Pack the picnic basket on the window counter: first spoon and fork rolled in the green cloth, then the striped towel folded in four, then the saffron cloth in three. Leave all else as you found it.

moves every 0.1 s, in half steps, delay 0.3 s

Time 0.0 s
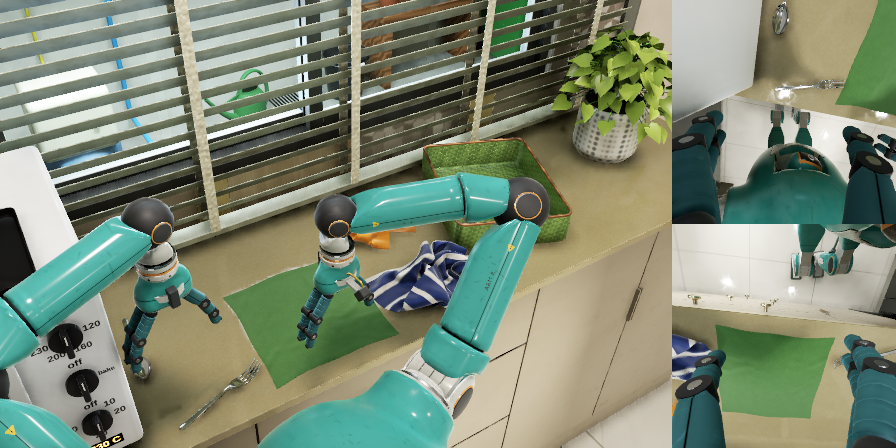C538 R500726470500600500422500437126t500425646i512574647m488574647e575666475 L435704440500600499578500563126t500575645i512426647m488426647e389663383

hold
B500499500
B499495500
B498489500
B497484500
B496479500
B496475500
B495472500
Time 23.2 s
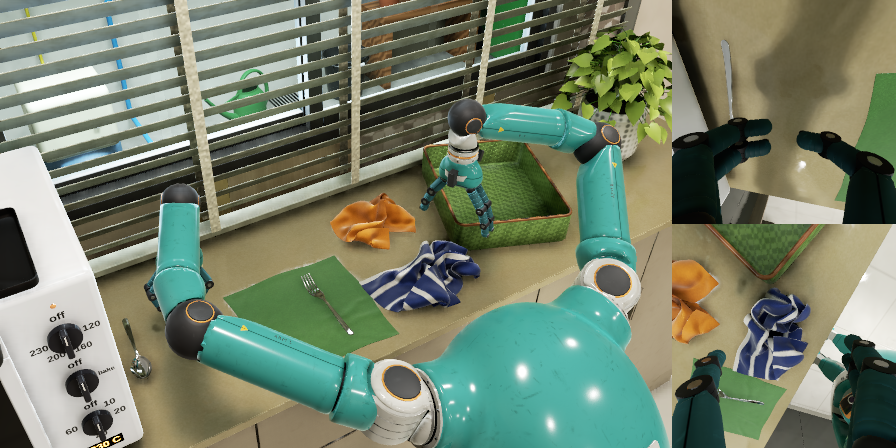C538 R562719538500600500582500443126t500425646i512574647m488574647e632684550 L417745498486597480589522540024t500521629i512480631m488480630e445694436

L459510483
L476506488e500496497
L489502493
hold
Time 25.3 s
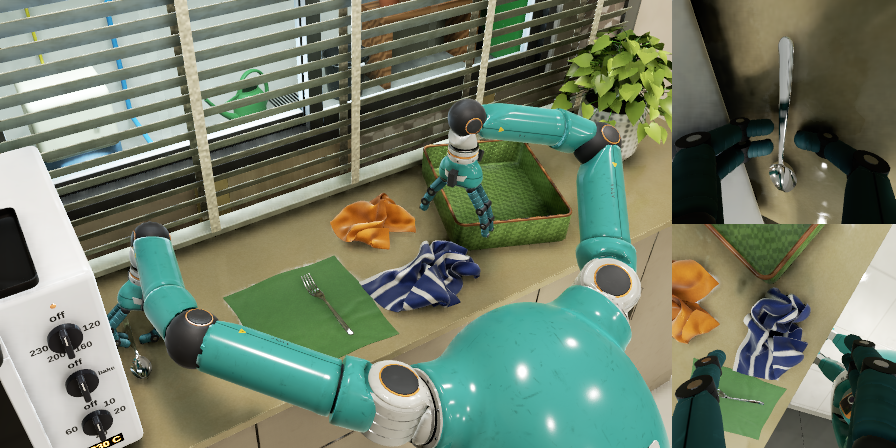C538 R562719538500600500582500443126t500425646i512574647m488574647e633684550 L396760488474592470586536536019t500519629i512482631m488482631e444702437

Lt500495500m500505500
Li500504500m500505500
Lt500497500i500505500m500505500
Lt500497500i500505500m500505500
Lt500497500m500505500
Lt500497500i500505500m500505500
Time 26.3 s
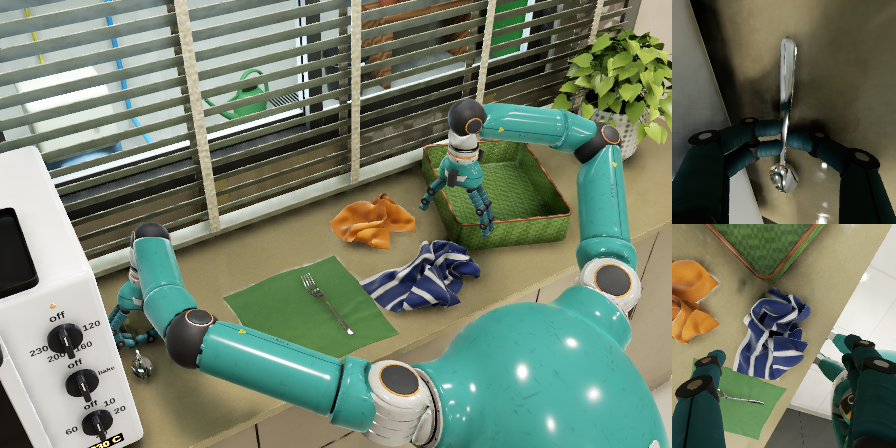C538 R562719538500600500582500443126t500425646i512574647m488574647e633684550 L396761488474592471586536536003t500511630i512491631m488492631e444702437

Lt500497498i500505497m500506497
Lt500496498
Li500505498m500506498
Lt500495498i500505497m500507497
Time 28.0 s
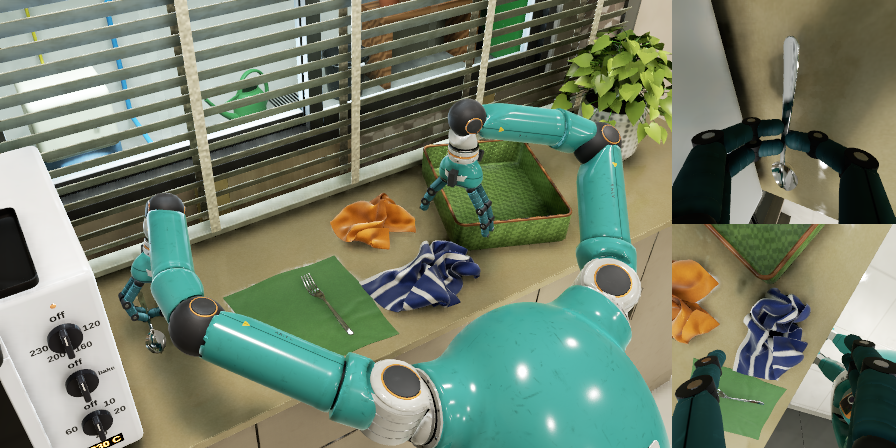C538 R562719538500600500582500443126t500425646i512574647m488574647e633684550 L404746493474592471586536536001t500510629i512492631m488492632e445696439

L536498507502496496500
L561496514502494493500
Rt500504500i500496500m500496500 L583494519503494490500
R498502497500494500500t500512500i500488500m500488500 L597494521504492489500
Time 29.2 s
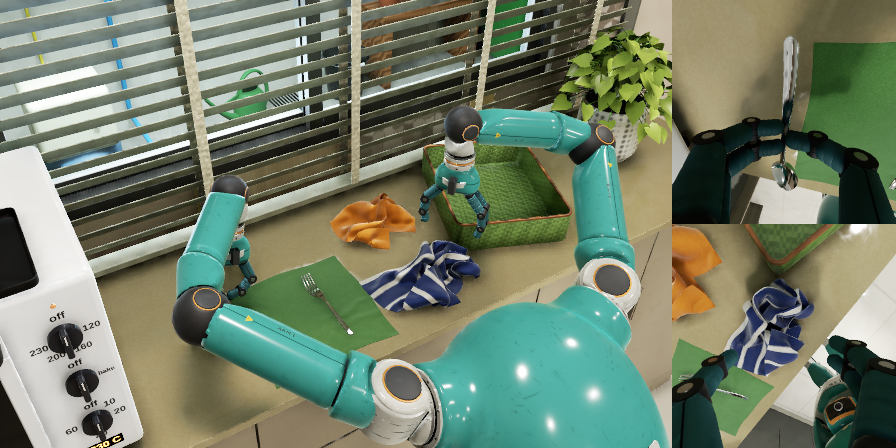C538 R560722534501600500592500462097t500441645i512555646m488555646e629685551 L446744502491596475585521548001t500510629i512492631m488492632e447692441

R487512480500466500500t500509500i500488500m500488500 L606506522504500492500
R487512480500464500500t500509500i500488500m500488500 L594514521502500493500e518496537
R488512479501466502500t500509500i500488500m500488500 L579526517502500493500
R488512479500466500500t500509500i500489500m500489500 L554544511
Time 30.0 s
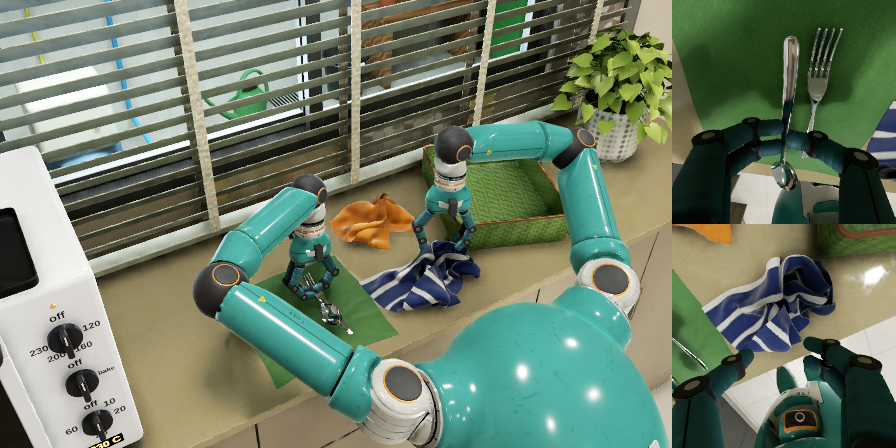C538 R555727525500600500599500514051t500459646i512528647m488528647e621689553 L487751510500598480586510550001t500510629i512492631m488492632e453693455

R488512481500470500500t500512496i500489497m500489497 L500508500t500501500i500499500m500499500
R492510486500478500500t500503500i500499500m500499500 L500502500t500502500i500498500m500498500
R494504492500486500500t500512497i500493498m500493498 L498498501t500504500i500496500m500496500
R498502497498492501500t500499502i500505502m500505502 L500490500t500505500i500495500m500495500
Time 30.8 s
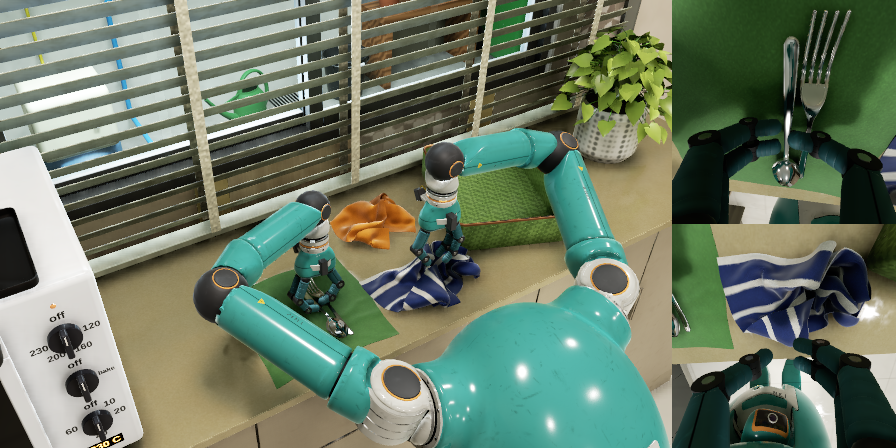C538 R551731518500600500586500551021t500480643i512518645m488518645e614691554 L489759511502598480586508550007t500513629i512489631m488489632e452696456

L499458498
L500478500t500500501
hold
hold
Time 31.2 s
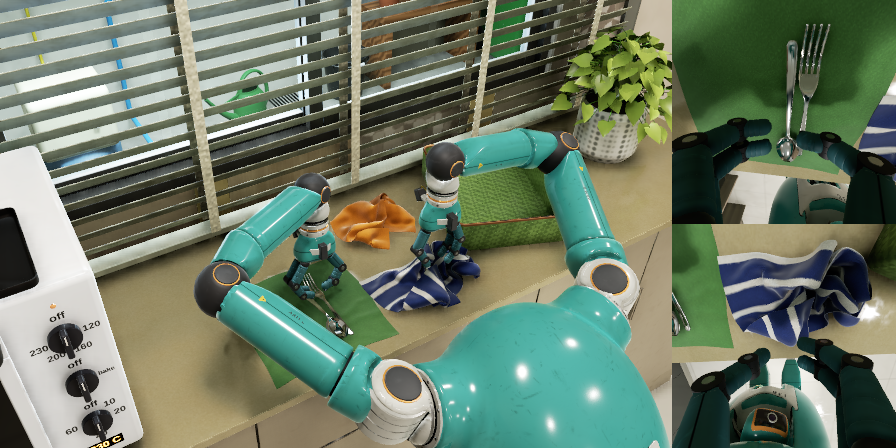C538 R551731518500600500586500551029t500476645i512522647m488522647e614691554 L489747511502598481586508550024t500521629i512480630m488480631e453692455

L500500500
hold
Lt500506506i500494506m500494506
Lt500520514i500478515m500477515
Lt500541517i500459517m500458517
Lt500546510i500453510m500453510
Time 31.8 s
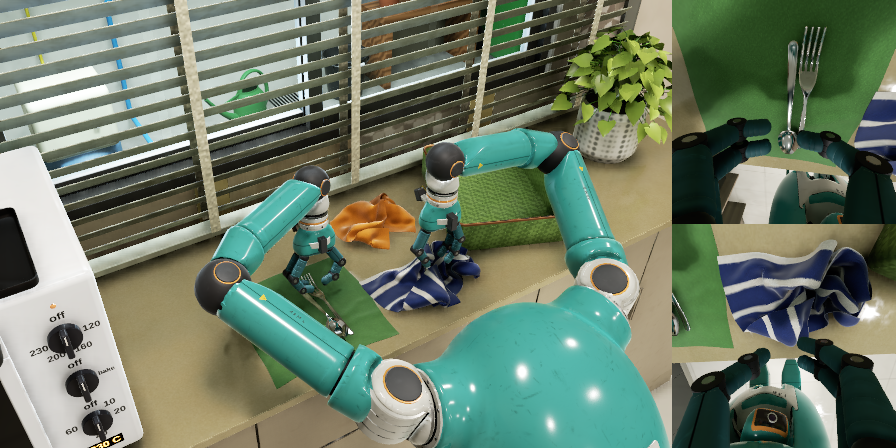C538 R551731518500600500586500551029t500476645i512522647m488522647e614691554 L489744511502598480586508550024t500521630i512480630m488480631e454691455

Lt500532503
Lt500519498i500482498m500483498
hold
hold
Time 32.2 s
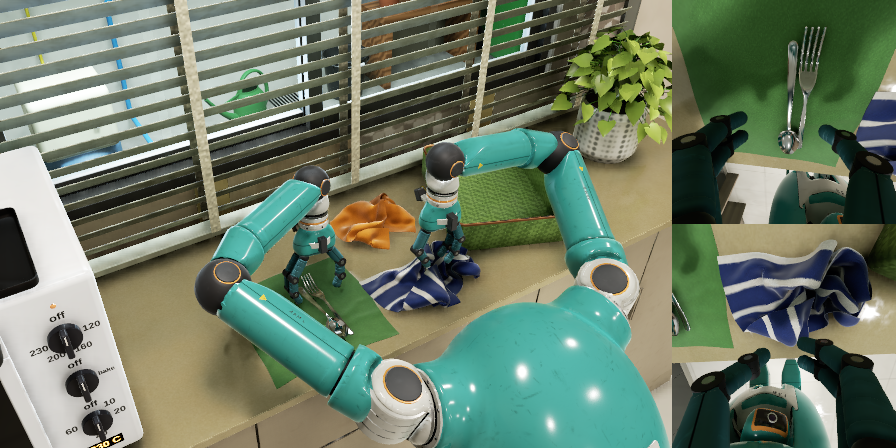C538 R551731518500600500586500551029t500476645i512522647m488522647e614691554 L489744511502598480586509550095t500556648i512444648m488443649e454691455

R489506493 L504502515503500500500t500496500i500504500m500503500
R477514483 L506502534506500501500t500488500i500512500m500511500
R458526469500502500500 L511504557508502501500t500488500i500512500m500511500e524496537
R444534457 L516506576511502501500t500490499i500511499m500510499
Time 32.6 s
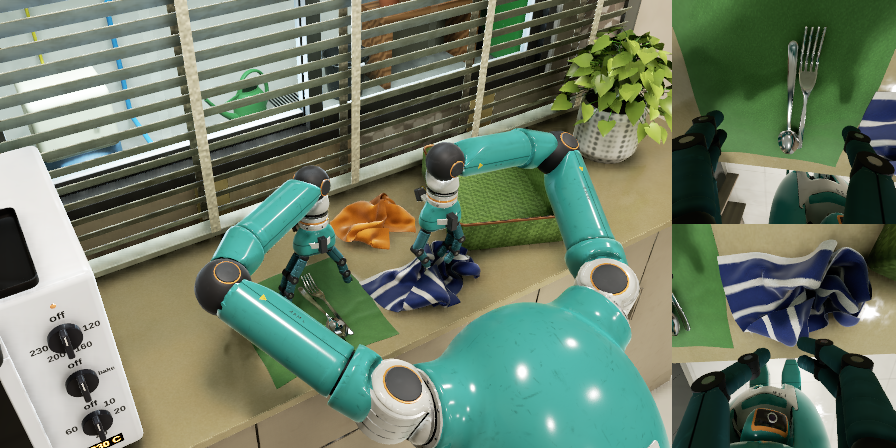C538 R551731518500600500586500551029t500476645i512522647m488522647e614691554 L489744511502598480586509550126t500575646i512426647m488427647e454691455

R438540449500502500500 L519506589513502500500t500493499i500511499m500510499
R434542447 L518508595514504499500t500494500i500511500m500510500
R435540449501502502500 L518508592516504501500t500495500i500512500m500512500
R440536452 L516506583514502502500t500494500i500513500m500512500
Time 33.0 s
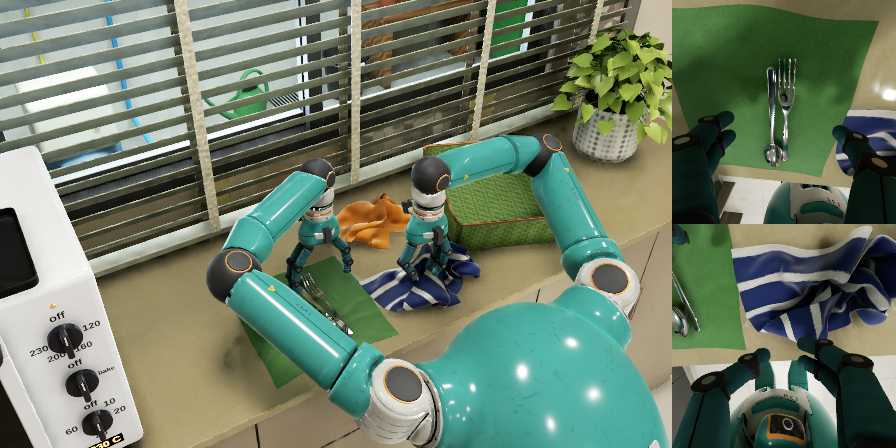C538 R542736511500600500587500550029t500476645i512522647m488522647e603692552 L491745523501599486587506550107t500563646i512439647m488438647e459691463

R456526463 L513504563511500501500t500493500i500512500m500511500
R472518476498502501500 L509504541508500501500t500492500i500512500m500512500
R487510490 L506502521t500491500i500512500m500512500
L501500507t500491500i500512500m500512500
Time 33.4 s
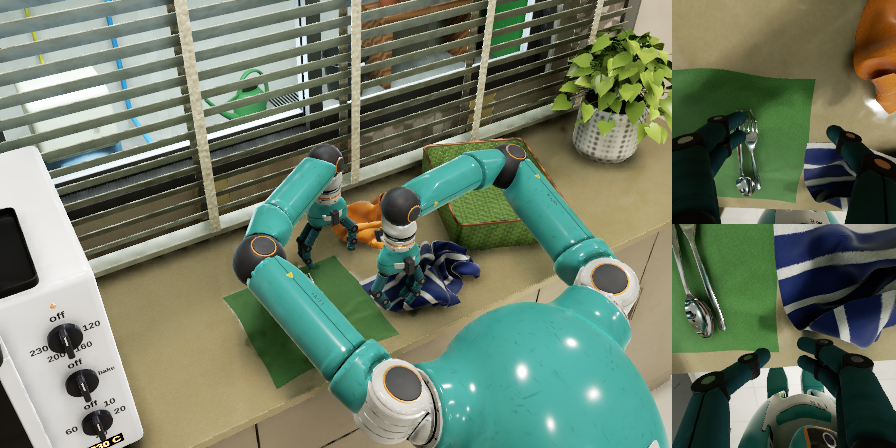C538 R528745500501600500587499549029t500476645i512522647m488522647e586695547 L495747543501600496588501548087t500556646i512452646m488451647e468694475

Lt500491500i500512500m500512500
R500498500 Lt500491500i500511500m500512500
Lt500489500i500505500m500505500
Lt500488500i500504500m500505500
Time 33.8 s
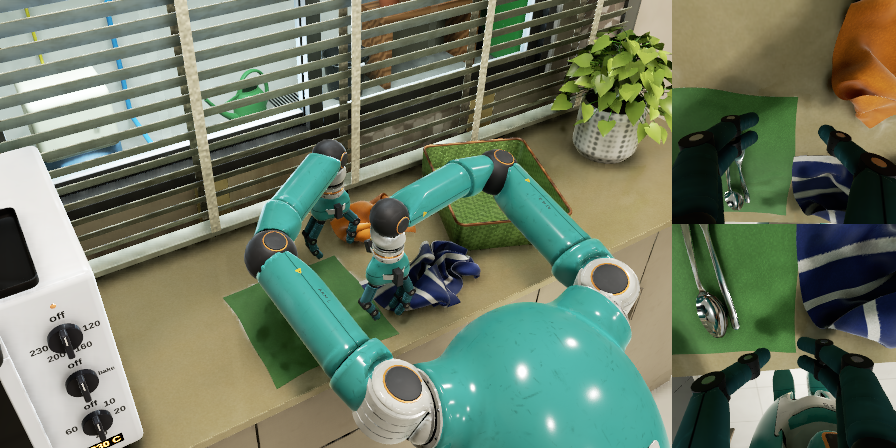C538 R525747497500600500588500548029t500476645i512522647m488522647e582697545 L497747548500600499588500548063t500546646i512466646m488464647e471694478

Lt500488500m500503500
Lt500499500m500502500
Lt500496499i500505499m500506499
Lt500499500i500501500m500501500
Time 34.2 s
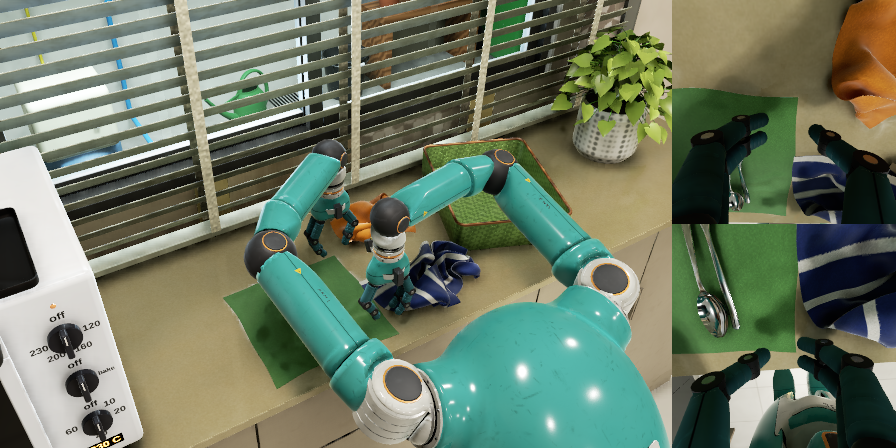C538 R525747497500600500588500548029t500476645i512522647m488522647e582697545 L496747548500600500588500548042t500534646i512475646m488474647e471694478

R499506498 L500504500t500496499i500501499m500502499
R498514497500498500500 L502512499t500490498i500505499m500506499
R496524498500496500500e493508498 L502524499500498500500t500496500i500499500m500499500
R495532496500496500500e494510499 L500532497500496500500t500496500i500502500m500502500e493510498
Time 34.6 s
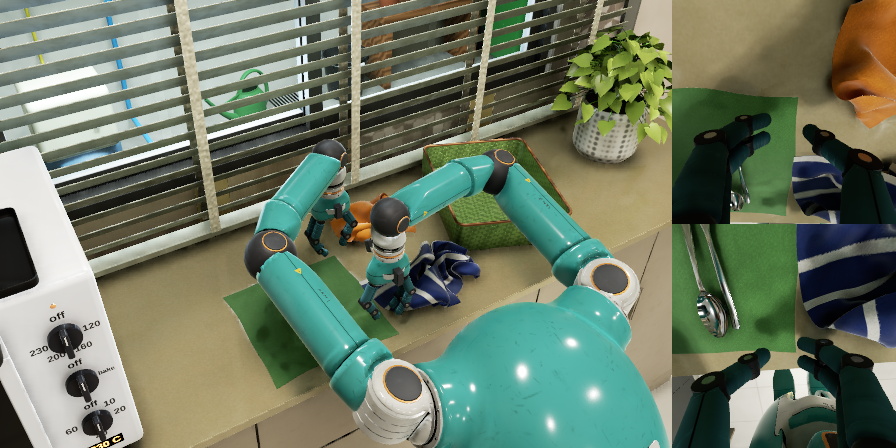C538 R525747497500600500588500548029t500476645i512522647m488522647e582697545 L497747548500600500588500548033t500529645i512479646m488478646e471694478

R496534498 L500534497500496500500t500502501i500496501m500496501e495504496
R499530498 L502530499e496506498
R502524499 L500524500
R500514500 L500514500
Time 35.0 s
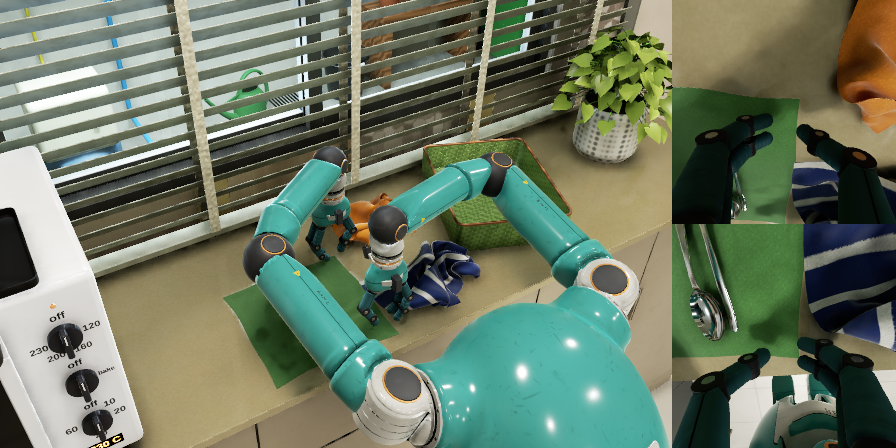C538 R524752496500600500587500550029t500476645i512522647m488522647e581698545 L497752548500600499587500549026t500523645i512480646m488480646e470696478

R498508501 L500508500
hold
hold
hold
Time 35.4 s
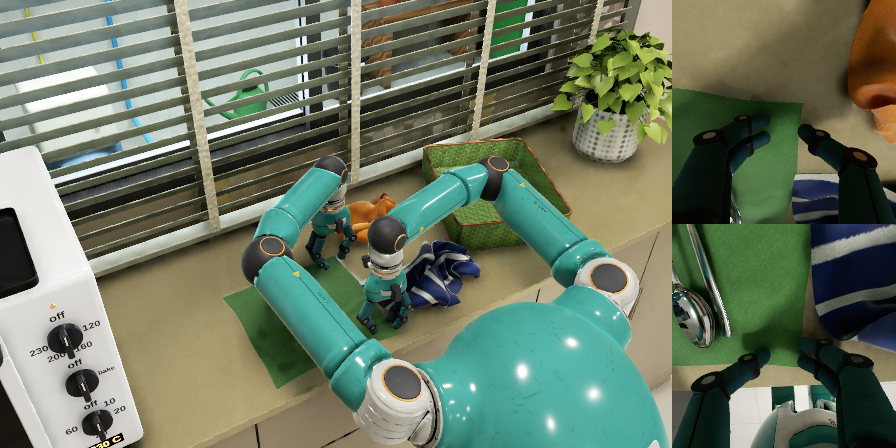C538 R524757496500600499586500550029t500476645i512522647m488522647e580701546 L497757548500600499587500550029t500524645i512477646m488477647e469698478

R500502500 L500502500
R500504500 L500506500
R502508499 L500508500
L500508500
R500506500500498500500i500501500m500501500 L500508500
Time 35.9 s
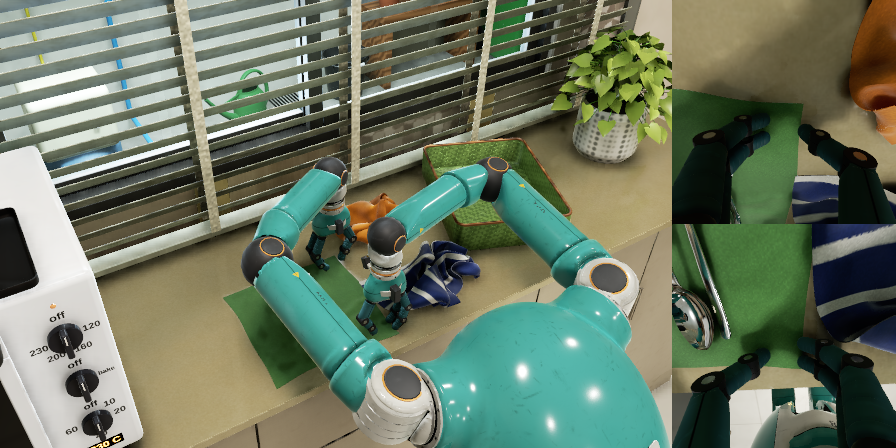C538 R523758496500600499587500550029t500476645i512522647m488522647e580701546 L497758548500600500587500550030t500524645i512477646m488477647e469698478

L500508500
R500506500500500500500 L500510500
R500508500 Lm500501500
Rt500504500i500496500m500496500 Lt500496500i500504500m500504500
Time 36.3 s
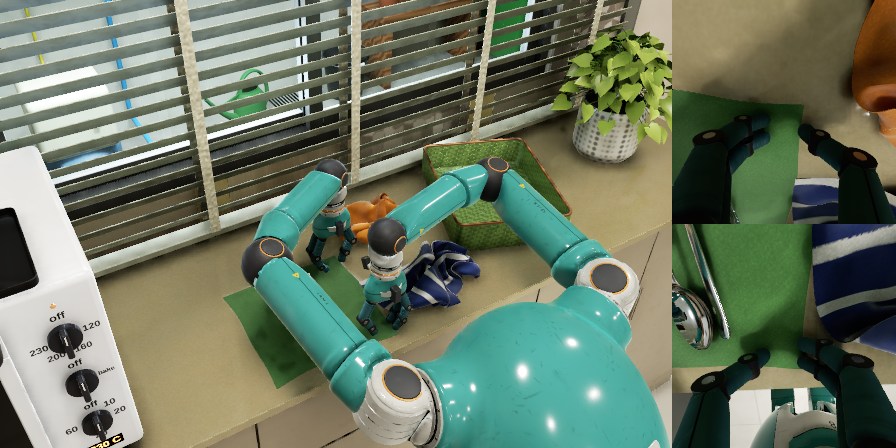C538 R524758496500600500586500551029t500476645i512522646m488522646e580701546 L497759548500600500587500550030t500524645i512477646m488477646e469699478

R500506500
Rt500504500 Lt500496500
Rt500504500i500496500m500496500 Lt500495500i500504500m500504500
Rt500504501i500496501m500496501 L497508500i500503501m500504501
Lt500495500i500503501
R500508500t500504500i500496500m500496500 Lt500495500i500504501m500504501
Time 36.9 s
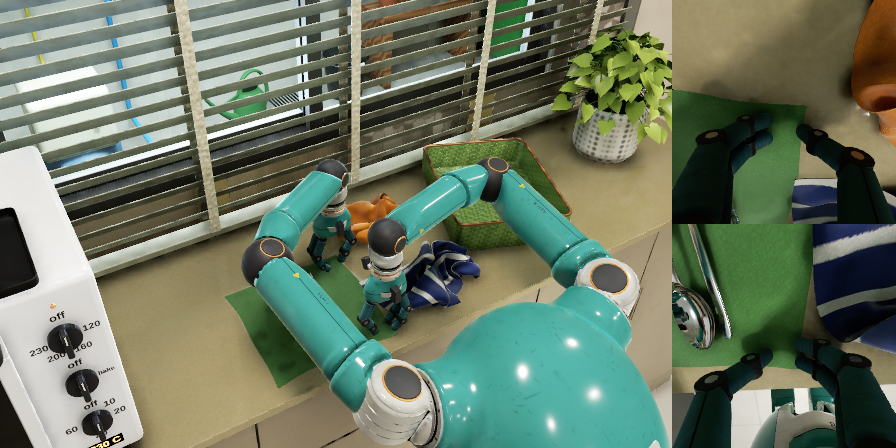C538 R523758496500600500586500551022t500480645i512519646m488519646e580702546 L497759548500600500587500550024t500522645i512480646m488481646e469699478

Rt500505500i500495500m500495500 Lt500495500i500504500m500505500
R501508502t500505500i500495500m500495500 Lt500495500i500504500m500505500
R501506502t500505500 Lt500495500i500504500m500505500
Rt500505500i500496500m500496500 Lt500495500i500504500m500504500
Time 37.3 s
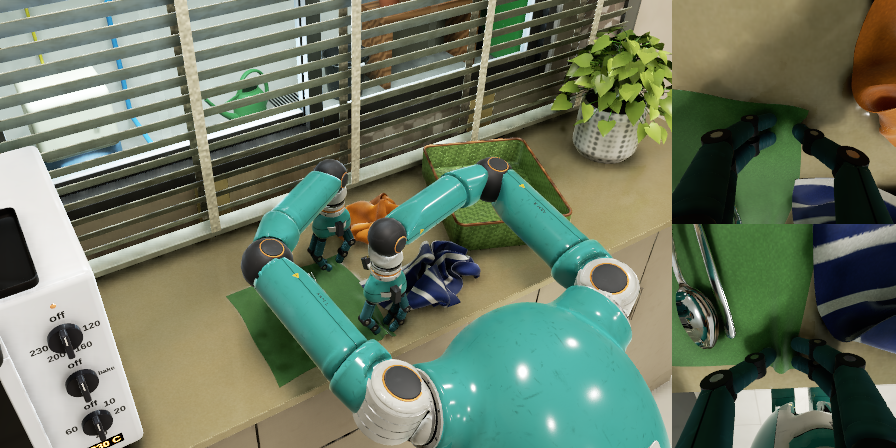C538 R523758496500600500586500551015t500483646i512515647m488515647e580702546 L497759548500600500587500550016t500517646i512484646m488484646e469699478

Rt500505500i500496500m500496500 Lt500495500i500504500m500505500
Rt500504500i500496500m500496500 Lt500494499i500504500m500505500
R500508500t500504500i500496500m500496500 L496510498t500494499i500504500m500505500
Rt500504500i500496500m500496500 Lt500494499i500504500m500505500
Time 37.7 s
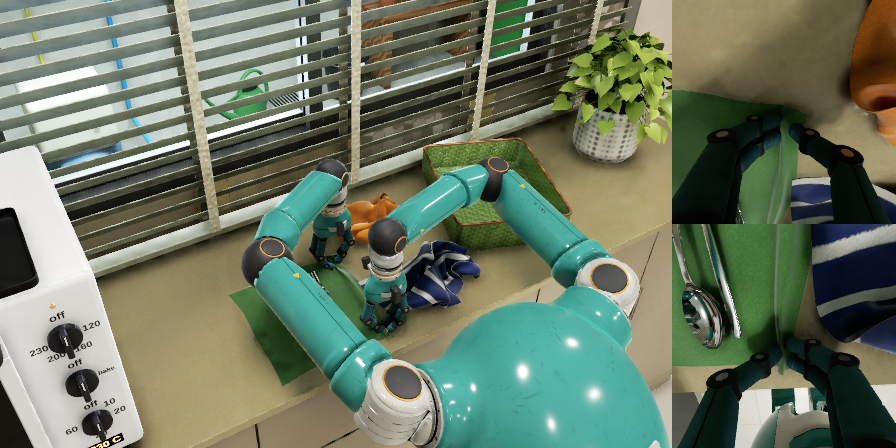C538 R523758496500600500586500551004t500489645i512510646m488510646e580702546 L497759548500600500587500550007t500513646i512489646m488490646e469699478

Rt500504500i500496500m500496500 Lt500495500i500504500m500505500
R501508502t500499500i500495500m500495500 Lt500495500i500504500m500505500
R501508502i500495500m500499500 Lt500495500i500505500
Rt500502499i500499499m500498499 Lt500494499i500505500m500501499
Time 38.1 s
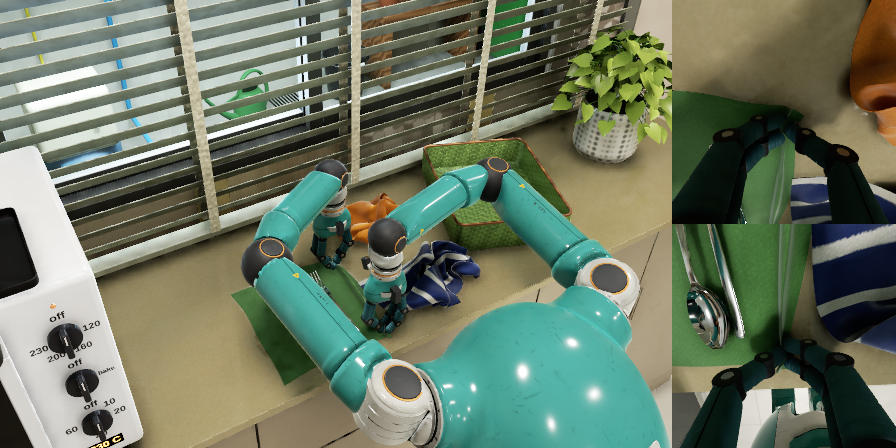C538 R523758496500600500586500551000t500493645i512507646m488507646e580702546 L497759548500600500587500550000t500509646i512493646m488494647e469699478

Rt500507497i500497498m500496498 Lt500495498i500503499m500504498
R500506500t500512496i500494497m500493497 L497510500t500490496i500506497m500508497
R500506500t500513494i500492496m500491496 Lt500486493i500509495m500511495
hold
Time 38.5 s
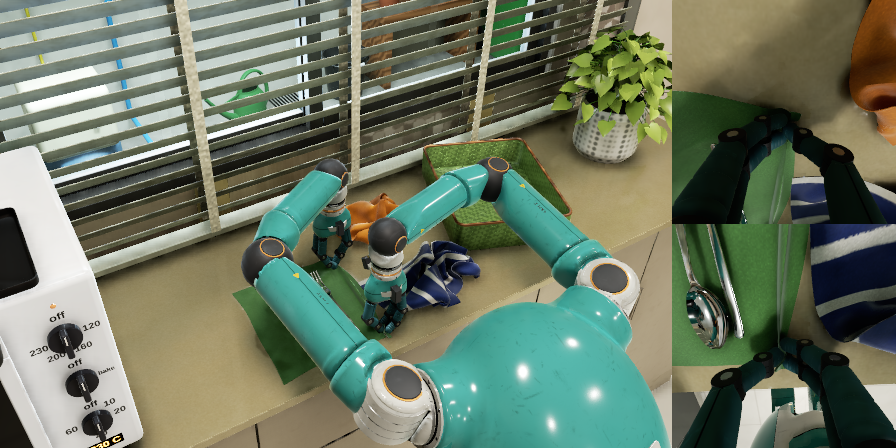C538 R524758496500600500586500551000t500492646i512504647m488505647e580701546 L497759548500600500587500550000t500507647i512496647m488496647e469699478

hold
hold
Lm500509496
hold
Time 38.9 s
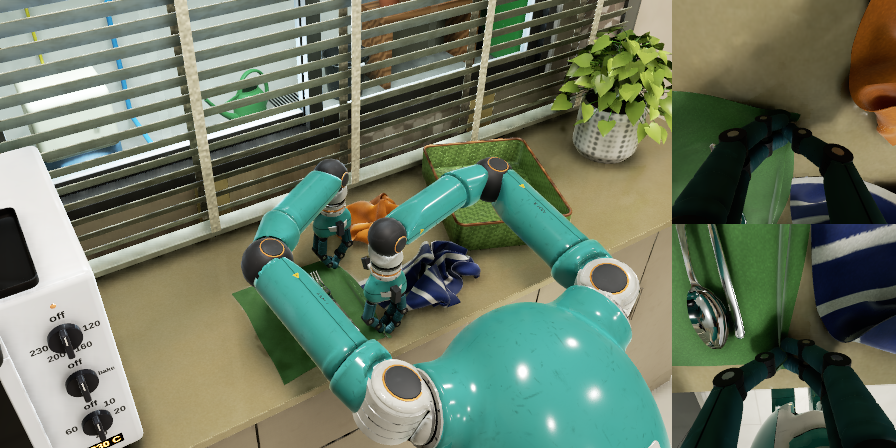C538 R523758496500600500586500551000t500493646i512505646m488506647e580702546 L497759548500600500587500550000t500506646i512497646m488498646e469699478

hold
R497496500 L492498496500498500500
R492486496500496500500 L484486492500496500500
R484470489500494500500 L475470487500496500500
R479462486502494499500 L471462482500496503500t500492496
R480468487 L472468484501496502500
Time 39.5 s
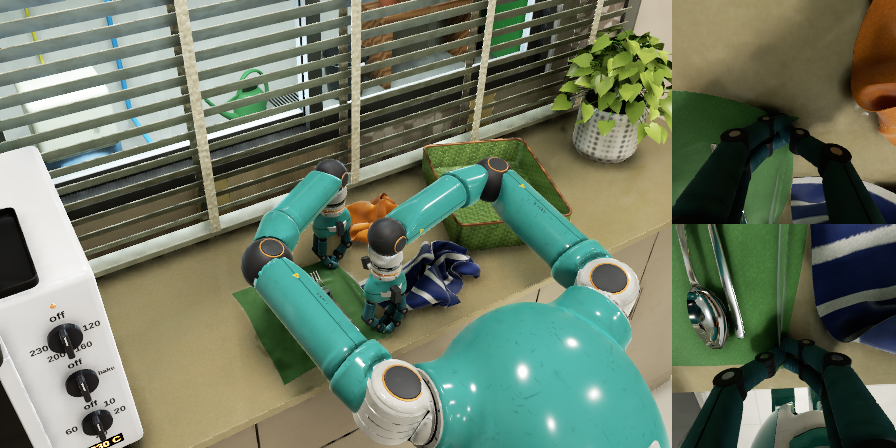C538 R523757496500600500586500551000t500493646i512505646m488505647e580701545 L497759548500600500586500550000t500502645i512500645m488499646e469699478

R484480489500498500500 L479480489500496500500
R491490495 L489490493
R497498500
hold
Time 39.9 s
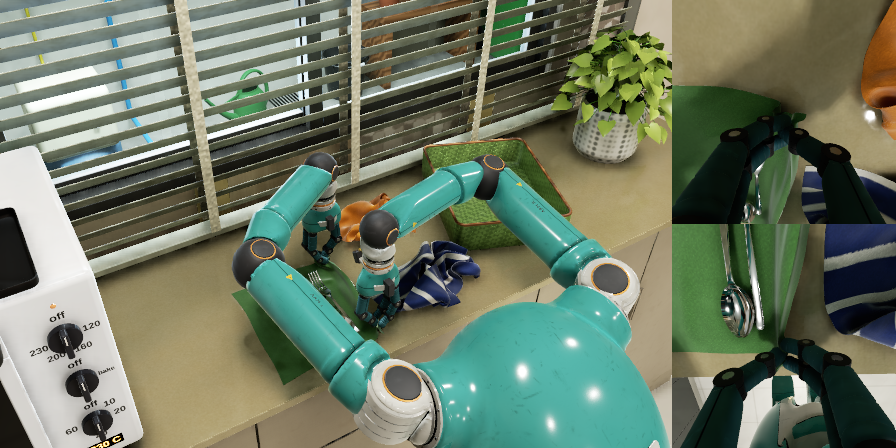C538 R519751493500600501584499554000t500493646i512505646m488505647e576698542 L491752544499600500585500553000t500502644i512500645m488500646e466696474

L500502500
hold
hold
R500500500 Lt500503501i500497502m500496501
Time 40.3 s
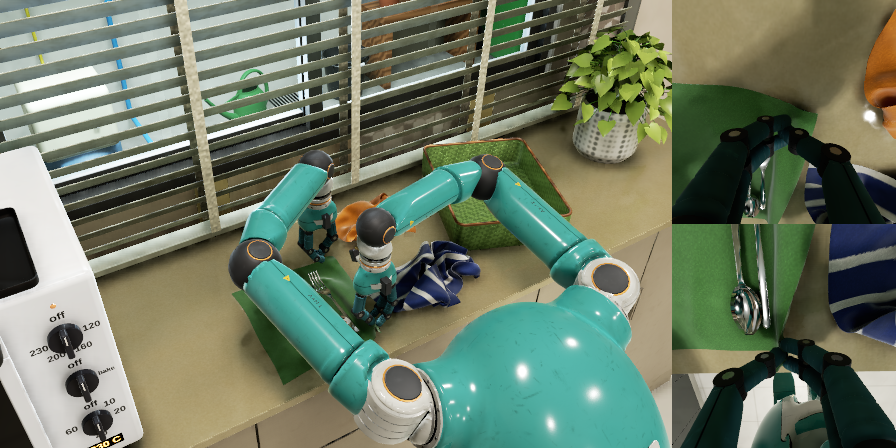C538 R518749493500600500584500554000t500493646i512505646m488505647e575697541 L490750544499600500584501554000t500502644i512500645m488500646e465695473

L500502500
Li500497501
Lm500498500
hold
Lt500502500
Li500498501
hold
Lt500501500m500499500
